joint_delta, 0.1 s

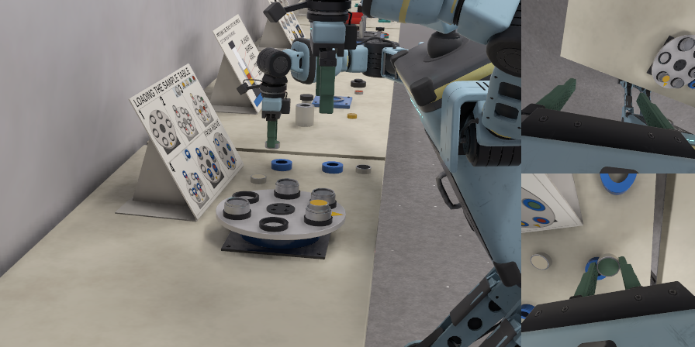R joints 112 76 -83 103 89 -91 33, 466 -452 64, 0 0 -100, -9 -100 0, 38. L joints 26 130 25 95 133 -104 20, 387 418 384, 0 0 -100, 0 -100 0, 110. Torso joints 385. Base. Camera 469 1754 688, 1 -95 -31, -100 -2 2

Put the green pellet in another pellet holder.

R524465489560511486596462 L499499499502499502501500 T501 B500500500
